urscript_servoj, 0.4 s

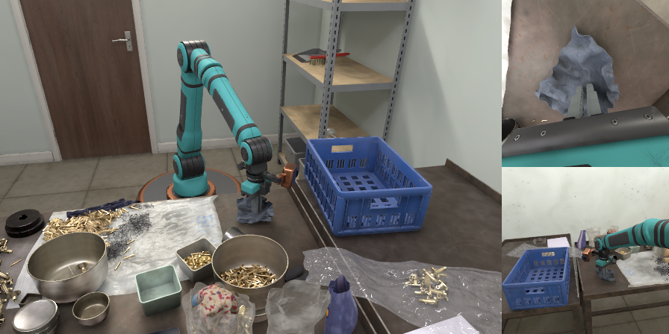R joints -17 12 104 1 64 -24, 711 209 782, -2 2 -100, -65 76 3, 7. Camera 1737 -24 1511, -86 18 -47, 20 98 1
servoj([-0.3040, 0.2157, 1.8136, 0.0235, 1.1223, -0.4201])
rq_move(239)

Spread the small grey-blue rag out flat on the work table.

servoj([-0.3047, 0.2230, 1.8277, 0.0228, 1.1020, -0.4281])
rq_move(246)
